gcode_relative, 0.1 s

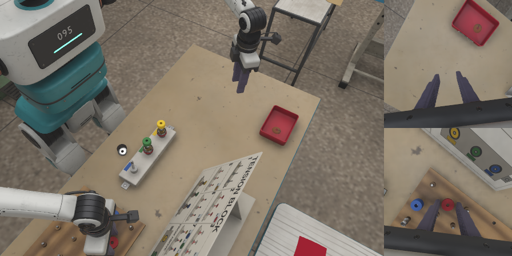R 512 -296 14, 0 0 -100, 55 -84 0, 43. L 534 338 130, 0 0 -100, 73 -68 0, 44. Base. Camera 801 -361 915, -30 48 -83, 82 58 3

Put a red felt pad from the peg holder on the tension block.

T1 G91 G1 X-0.2 Y-0.2 Z-0.5
